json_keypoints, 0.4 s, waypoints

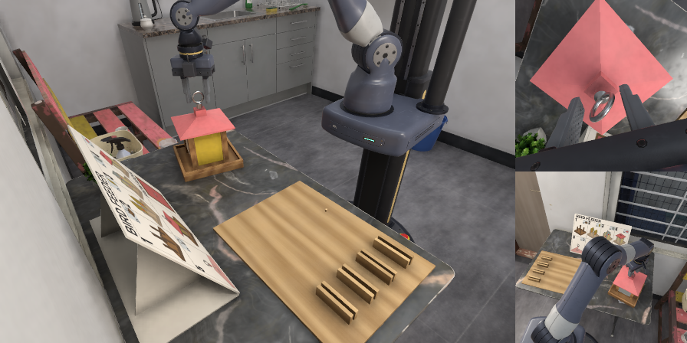R 477 -316 216, 0 0 -100, -65 76 0, 45. Base. Camera 925 451 545, -54 -62 -57, -74 68 -4
{"arm": {"points": [477.4, -315.4, 336.3, 498.8, -340.3, 216.3, 456.1, -290.8, 216.3]}, "base": [0.0, 0.0, 0.000]}

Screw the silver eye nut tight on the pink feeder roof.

{"arm": {"points": [477.7, -315.9, 335.9, 510.6, -316.4, 216.0, 445.2, -315.6, 215.9]}}
